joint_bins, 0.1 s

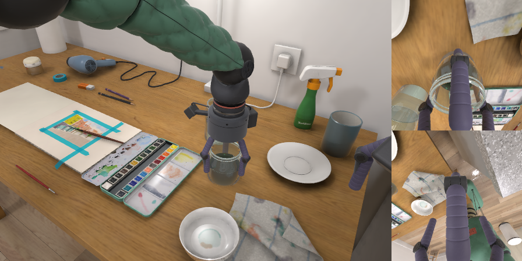R joints -8 24 14 88 -23 59 21, 551 -156 218, 0 0 -100, 0 -100 0, 102. L joints -2 59 9 60 -24 55 -47, 678 141 39, 0 0 -100, -90 -44 0, 76. Torso joints 155. Camera 246 -65 474, 68 45 -58, 55 -83 0

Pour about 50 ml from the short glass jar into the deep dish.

128 128 128 128 128 128 128 255 127 123 128 131 128 129 129 154 128
